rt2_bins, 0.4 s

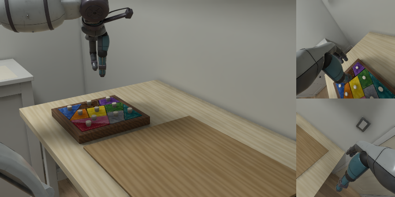R 594 -428 289, 0 0 -100, 99 -17 0, 119, tips 21 -13 152, 30 130 154, 6 130 155. L 850 345 164, 1 0 -100, -60 -80 0, 56, tips 21 -20 154, 34 -96 155, 9 -97 155. Base. Camera 60 -452 476, 74 57 -36, 60 -80 -1

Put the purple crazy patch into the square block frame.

0 128 128 128 128 128 128 0 128 128 128 128 128 128 128 128 128 120 126 145 128 128 128 134 128 128 128 128 128 128 128 128 128 128 128 128
